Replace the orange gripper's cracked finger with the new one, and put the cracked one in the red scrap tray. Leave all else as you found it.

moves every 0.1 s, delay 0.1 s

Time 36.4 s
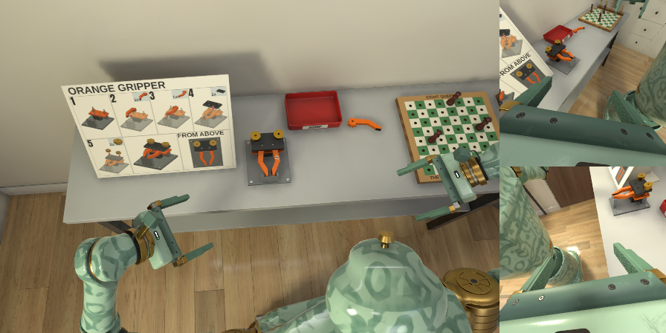C568 R594703316421559482484509598110e685678271 L469691296568557545547513413110e419718230

hold
R500498499 L500498499
R500494499e500495499 L500494499e498489492
R500488499e500490499 L500488498e497479486
R501483498501500500500e501487499 L501483497501500500500e497472484
R501480498e501487499 L501479498e498470486
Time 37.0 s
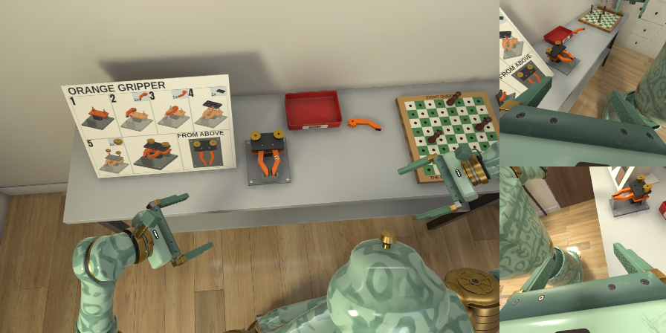C568 R594700316421559482484508598110e685675271 L469687296568557545547513413110e418711226

R500475499e501486501 L500475499e498465488
R500471499e500486502 L500471499e497461489
R500474499e500488502 L500474499e498465490
R500478500e500489502 L500477499e499469491
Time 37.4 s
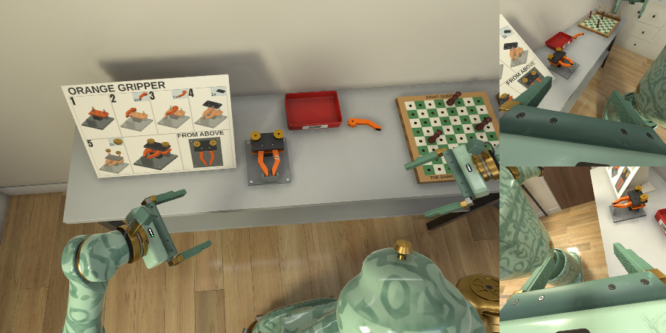C568 R595689315421559482484508598110e685669271 L469676296569557546547513413110e417696221

R500480500e499489501 L500480500e500473492
R500481499e499488501 L500481500e501474493
R500478499501500500500e499488501 L501478499e501471493
R500476500e498487502 L501476499e500469493
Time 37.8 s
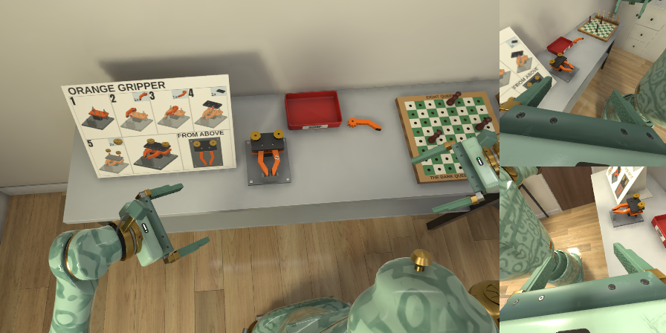C568 R595681315421559482484508598110e685664272 L469668296569557546547513413110e417684218

R500478500e498487502 L500477500e500471494
R500479500e498488502 L500480500e501474495
R500479500e498488501 L500479500e501474496
R500479500e498486501 L500479500500500501500e501474496
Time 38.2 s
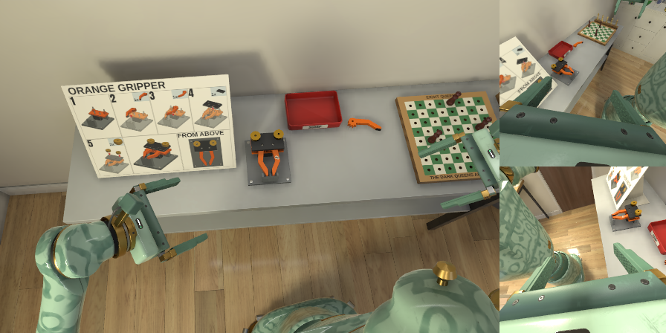C568 R595672315421559483484508598110e684659273 L469659296569556546547513413110e418672216

R500478499e498485501 L500478499e501474497
R500480500e498486501 L500480500e501476497
R500479500e497487502 L500479500e501477498
R500480500e497486501 L500480500e501478498
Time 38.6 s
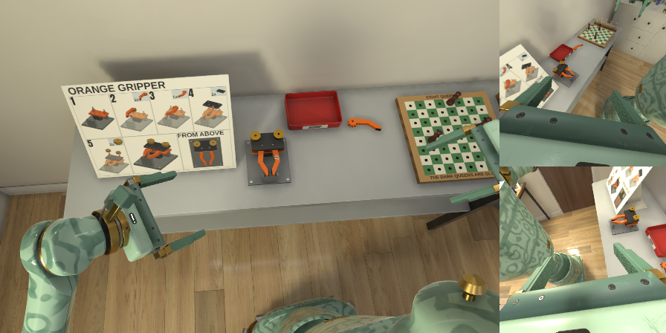C568 R595663315421559483484508598110e683653273 L469650296568557546547513413110e418662215

R500480500e497486501 L501480500e502478498
R500480500e497484500 L501480500e502477498
R500477500e497482501 L500477500e502474498
R500478500e497481501 L500478500e501474498
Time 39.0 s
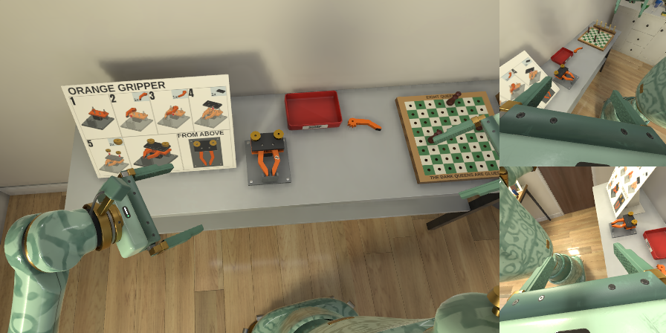C568 R595655316421559483484508598110e682647274 L469642296568557546547514413110e419652214

R500479500e497483501 L500479500e501476499
R500482500e497484501 L500482501e501478498
R500485501500500500500e498484499 L500485501500501500500e501479497
R500490500e498487499 L500489500e501482496
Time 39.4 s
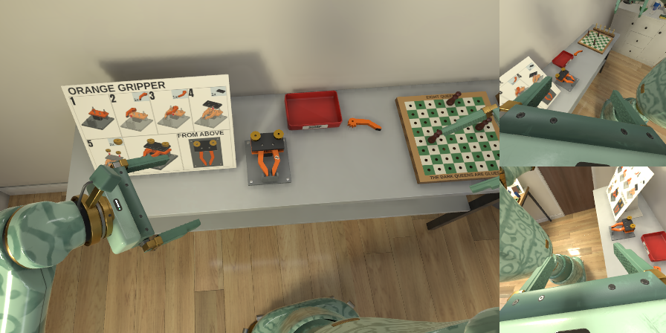C568 R595646316421559482484508598110e681640274 L469634296568557546547513413110e419643213

R500495500 L500494500500500500500e500489496
R500498500 L500499500
hold
hold
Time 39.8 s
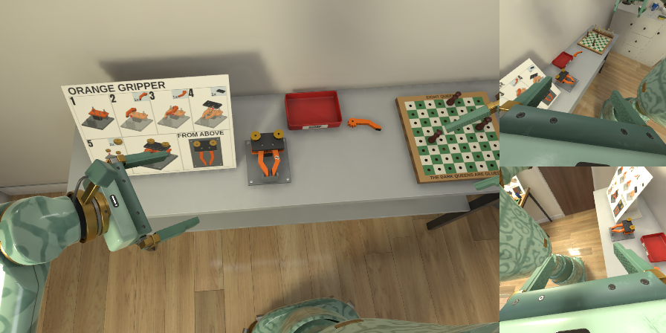C568 R594645316421559482484508598110e681639274 L469632296568557545547513413110e419640213

hold
hold
B501501501
B505503505
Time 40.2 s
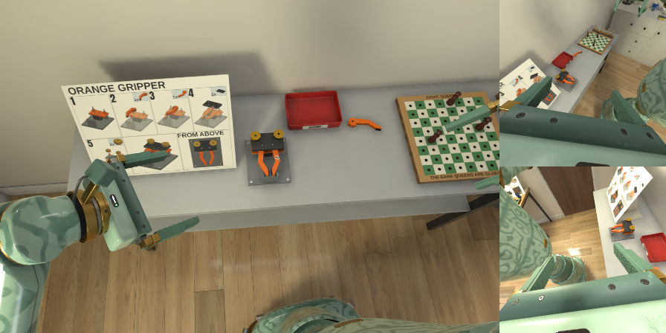C568 R594645316421559482484508598110e680639274 L469632296568557546547513413110e419640212

B510505509
B514507513
B518509517
B522511521
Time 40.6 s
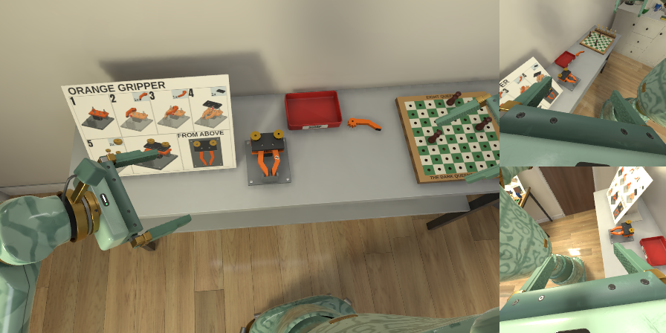C568 R588645321422559480481508598110e674639283 L463632298567557548550513414110e415640212

B526513524
B528515526
B529516527
B530516529
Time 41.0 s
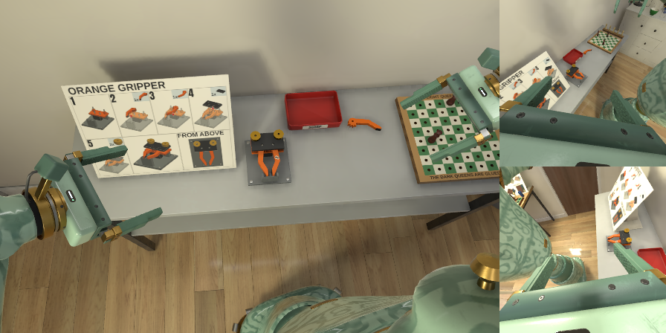C568 R572645332423559475474508596110e660639300 L449632300563557552555513418110e406640211

B530516529
B530516528
B528515526
B526514524
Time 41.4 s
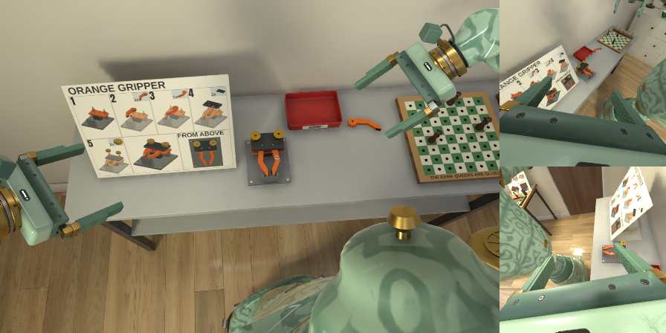C568 R552645343426559468466508594110e643639319 L432632301559557557562513423110e397640209

B523512521
B520510518
B515508514
B511506510
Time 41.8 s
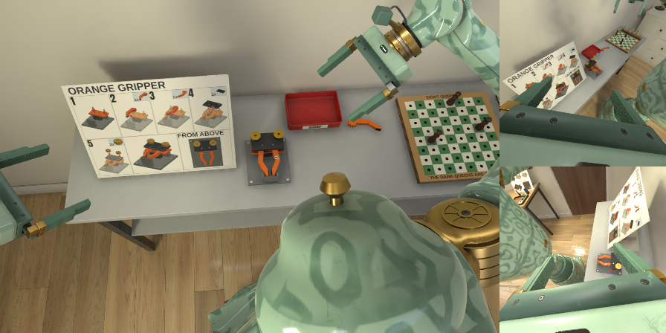C568 R537645350428559464461508592110e630639330 L420632301556557560566513426110e391640208

B506503506
hold
hold
hold
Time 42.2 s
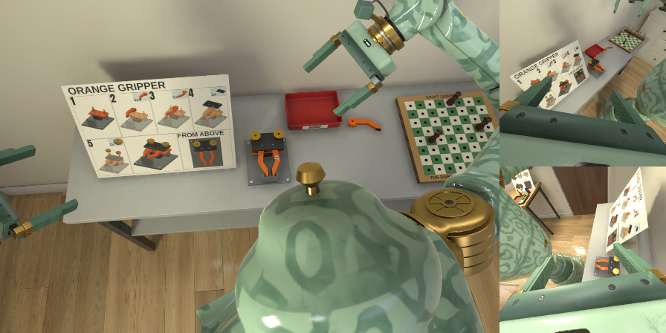C568 R534645351428559463460508591110e628639332 L417632301555557561567513427110e390640207

hold
hold
R498501499497502500500
R494504499492505500500
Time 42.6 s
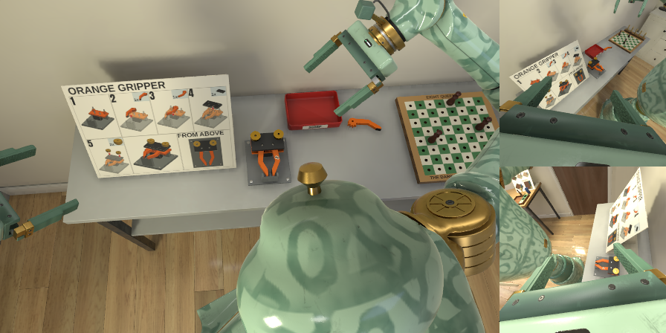C568 R534645351428559463460508591110e628639332 L417632301555557561567513427110e390640207

R486509498482511499500
R477514498470517499500
R471518497460522498500
R470519498454525497500
